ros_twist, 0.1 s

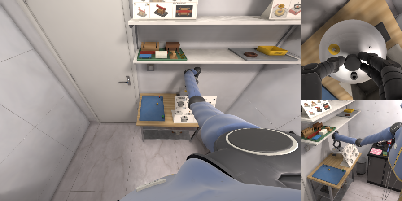R 772 -877 188, 1 0 -100, -92 -38 -1, 33, tips 0 -28 176, 15 24 178, -15 31 178. Base. Head -26 44. Camera 133 -47 950, 64 -31 -70, -44 -90 0

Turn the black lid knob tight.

twist: {linear: {x: 0.000, y: 0.000, z: 0.000}, angular: {x: 0.00, y: 0.00, z: 0.00}}
gripper: {position: 0.018}
thumb: {thumb_x: 0.000, thumb_y: 0.000, thumb_z: 0.000}
index: {index_x: 0.000, index_y: 0.000, index_z: 0.000}
middle: {middle_x: 0.000, middle_y: 0.000, middle_z: 0.000}
cmd_vel: {linear: {x: 0.000, y: 0.000}, angular: {z: 0.00}}
head: {pan: 0.00, tilt: 0.00}
